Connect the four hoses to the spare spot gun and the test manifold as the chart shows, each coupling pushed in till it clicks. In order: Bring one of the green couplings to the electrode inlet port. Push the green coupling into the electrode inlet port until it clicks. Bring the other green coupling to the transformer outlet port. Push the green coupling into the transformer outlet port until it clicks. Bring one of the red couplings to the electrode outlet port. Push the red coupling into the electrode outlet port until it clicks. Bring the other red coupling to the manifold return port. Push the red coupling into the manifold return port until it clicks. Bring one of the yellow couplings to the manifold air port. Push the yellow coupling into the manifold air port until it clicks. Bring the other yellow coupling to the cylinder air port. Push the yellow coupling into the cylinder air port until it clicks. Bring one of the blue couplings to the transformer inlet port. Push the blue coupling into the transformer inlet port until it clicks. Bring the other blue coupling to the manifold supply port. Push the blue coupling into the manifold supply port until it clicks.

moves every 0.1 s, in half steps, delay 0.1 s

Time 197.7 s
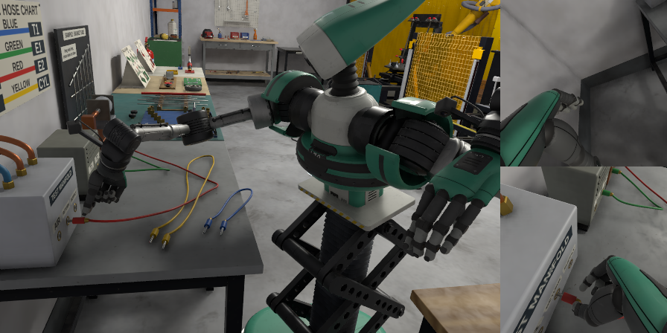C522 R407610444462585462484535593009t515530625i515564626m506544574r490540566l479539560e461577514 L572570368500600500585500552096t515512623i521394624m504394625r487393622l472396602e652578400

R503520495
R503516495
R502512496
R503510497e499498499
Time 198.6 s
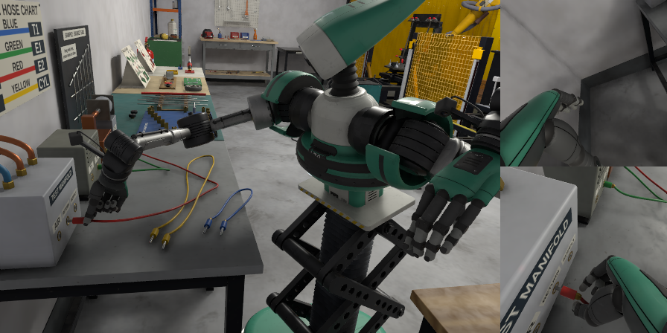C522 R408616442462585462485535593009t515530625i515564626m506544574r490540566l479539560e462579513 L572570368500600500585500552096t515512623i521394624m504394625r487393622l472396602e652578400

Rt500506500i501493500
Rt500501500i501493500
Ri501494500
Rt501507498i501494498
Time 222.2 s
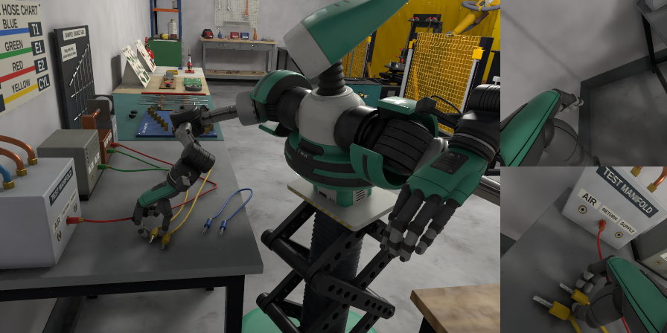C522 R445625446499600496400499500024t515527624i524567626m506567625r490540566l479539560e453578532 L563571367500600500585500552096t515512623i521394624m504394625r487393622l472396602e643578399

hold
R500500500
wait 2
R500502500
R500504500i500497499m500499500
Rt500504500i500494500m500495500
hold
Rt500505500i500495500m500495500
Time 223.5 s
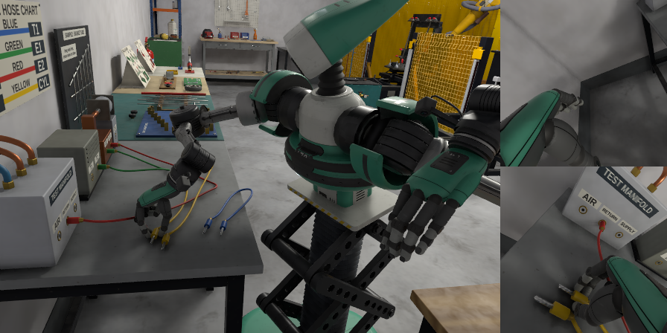C522 R445625446499600496400499500014t514530625i524558626m506559626r490540566l479539560e453578532 L563570367500600500585500552096t515512623i521394624m504394625r487393622l472396602e643578399

Rt501508497i499495498m500498498
Rt501515495i498492497m500496497r500500497l500500498
Rt502521494i498489497m500494497
Ri498490497m499493497r500500497l501500497
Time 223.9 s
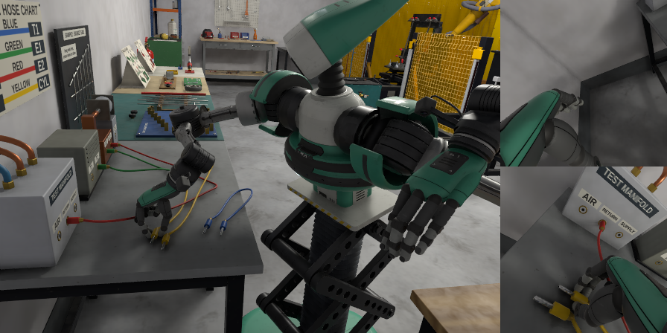C522 R445625446499600496400499500012t515530624i524557626m506557625r490540565l479539559e453578532 L563570367500600500585500552096t515512623i521394624m504394625r487393622l472396602e643578399

Rt502520494i498489496m499492496r500500497
R499500501t502521493m499491496l501501498
R499494501r500500497l500500498
R499486501l500500498
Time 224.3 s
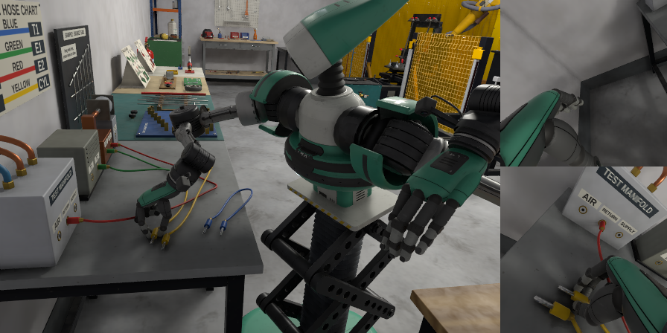C522 R445625446499600496400499500011t514531624i524556626m506557625r490540561l479540556e453578532 L563570367500600500585500552096t515512623i521394624m504394625r487393622l472396602e643578399

R500480500t503521493r500501497l500500498
R500476500
R501476499r500501498l500501498
R501484499
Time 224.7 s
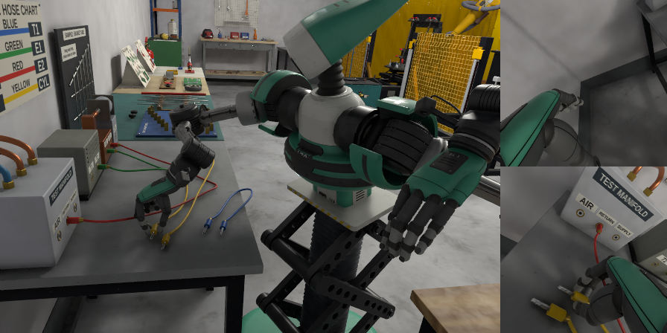C522 R445621446498600496400498500010t514531624i524556626m506557625r490541558l479540553e452577532 L563570367500600500585500552096t515512623i521394624m504394625r487393622l472396602e643578399

hold
Rr500501499l500501499
hold
R500500500499502499500
R496498496499506499500r499501499
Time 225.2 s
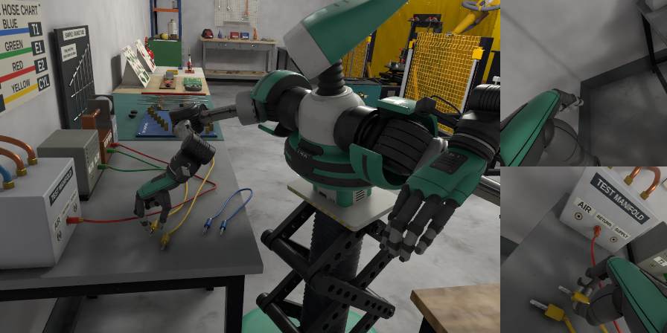C522 R445619446498600496400498500010t514531624i524556626m506557625r490542557l478541551e452577531 L563570367500600500585500552096t515512623i521394624m504394625r487393622l472396602e643578399

R493496493497512497500
R488492489496518496500
R485492486496522496500
R487492485495526494500
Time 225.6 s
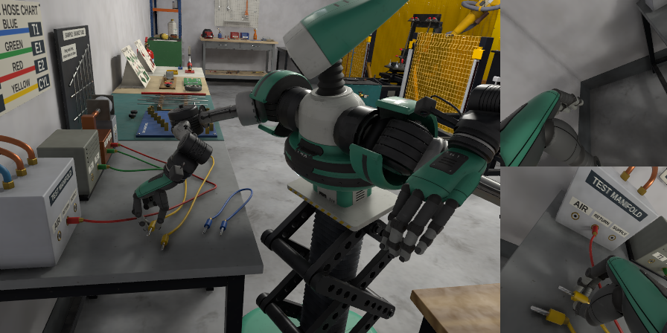C522 R443619444500600494400501508010t514531624i524556626m506557625r490543556l478542551e452577529 L563570367500600500585500552096t515512623i521394624m504394625r487393622l472396602e643578399

R487492485495526494500
R485494486495526494500e499496472
R485492486495526494500e496484474
R485492486495526494500e494478476
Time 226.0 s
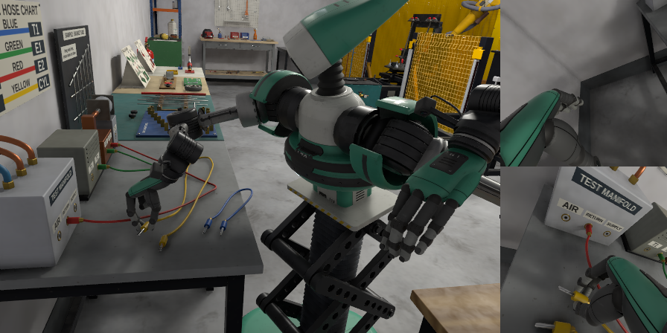C522 R440617441503599490404506527010t514531624i524556626m506558625r490543556l478542551e452578523 L563570367500600500585500552096t515512623i521394624m504394625r487393622l472396602e643578399

R485492486495524494500e496476477
R487494488495524494500e497476479
R487494488495526494500e497474479
R486496491496526493500e497476481
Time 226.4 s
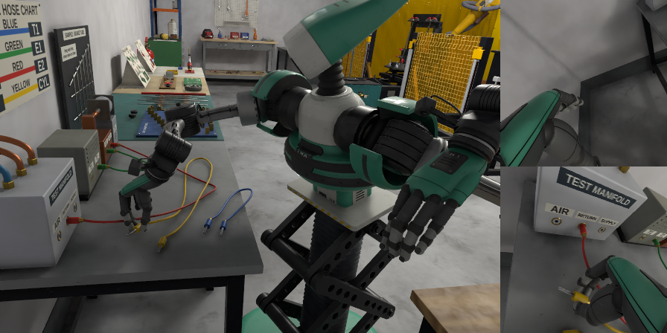C522 R437616438506599485411512544010t513531624i524556626m506558625r490543556l478542551e451573518 L563570367500600500585500552096t515512623i521394624m504394625r487393622l472396602e643578399

R484496491495524494500e497476481
R484498491496524496500t505521493i497489496m500490495e498478483
R485500492495526494500e498478483
R486500491495526494500e500480484
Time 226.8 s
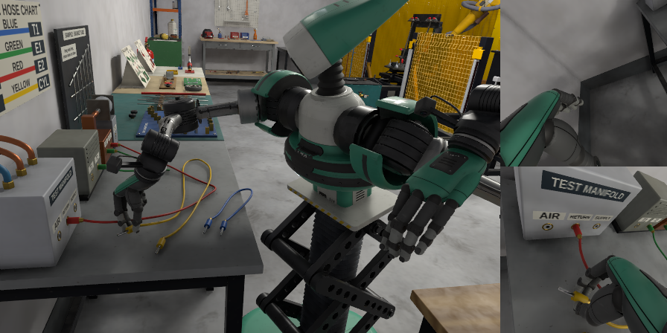C522 R434615435507598481422517560010t513531624i524556626m506558625r490543556l478542551e451568514 L563571367500600500585500552096t515512623i521394624m504394625r487393622l472396602e643578399

R484498491495526494500
R484498491495524494500
R483500493495524494500
R483500493495526494500
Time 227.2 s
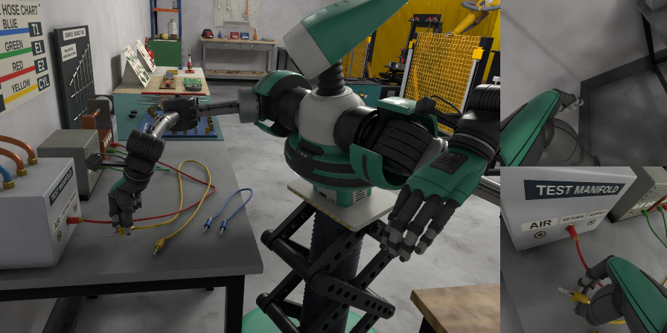C522 R431615433507597475436523573010t514531624i524556626m507558625r490543556l478542551e451566510 L563570367500600500585500552096t515512623i521394624m504394625r487393622l472396602e643578399

R484500491495526494500
R484500491495526494500
R483500493495526494500
R483498493495526494500e504494483
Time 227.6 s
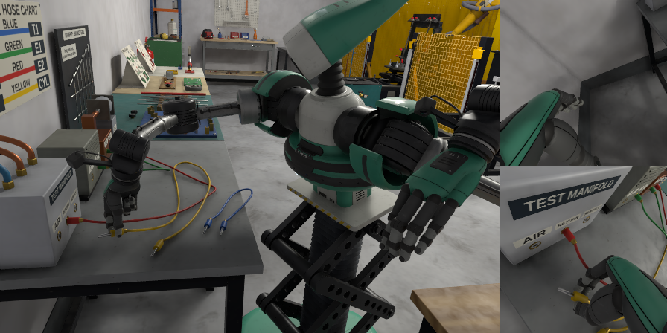C522 R427616431506595471452529583010t514531624i523556626m507558625r490543556l478542551e452567507 L563570367500600500585500552096t515512623i521394624m504394625r487393622l472396602e643578399

R482500495495524494500
R482500495495524494500
R483502496495526494500
R485498495496524496500
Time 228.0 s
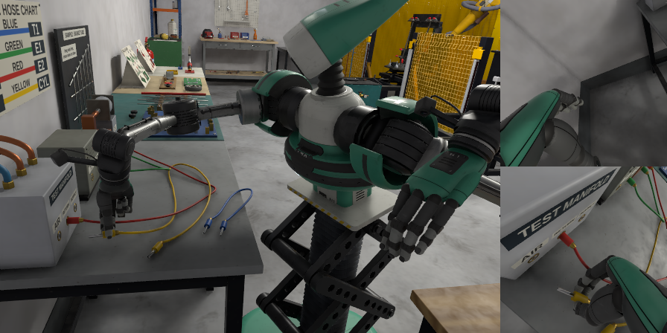C522 R423616429505594466470534589010t514531624i523556626m507558625r490543556l478542551e453566503 L563570367500600500585500552096t515512623i521394624m504394625r487393622l472396602e643578399

R488498495496520496500
R490498498497516497500t506521493i498490496
R493500498497512497500
hold
